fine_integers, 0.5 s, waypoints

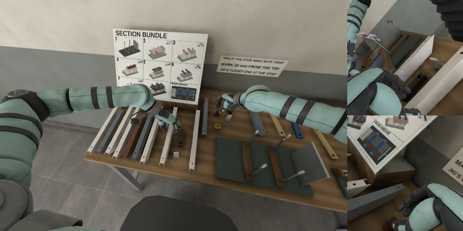R 590 -100 52, -2 25 -97, 92 38 7, 16, tips 13 25 104, 18 53 106, 3 54 105. L 427 106 55, 0 -4 -100, -1 100 -4, 30, tips 13 -18 105, 17 -60 106, 4 -60 105. Base. Head 12 46. Camera 124 16 549, 61 14 -78, 20 -98 -2
59031,-10008,5154,-16428,-24715,-2923,1574,1266,2535,10448,1767,5342,10557,324,5396,10489,42721,10557,5455,-137,31403,-597,2964,1254,-1792,10468,1747,-6022,10564,383,-6011,10540,0,0,0,2011,8005

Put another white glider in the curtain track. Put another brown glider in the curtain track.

58950,-9938,3122,-16503,-24646,-2895,1550,1263,2605,10402,1771,5317,10508,322,5370,10491,42816,10447,3623,-129,31394,-589,2938,1318,-1801,10468,1744,-5978,10562,386,-5968,10537,-1,17,1,2039,7993
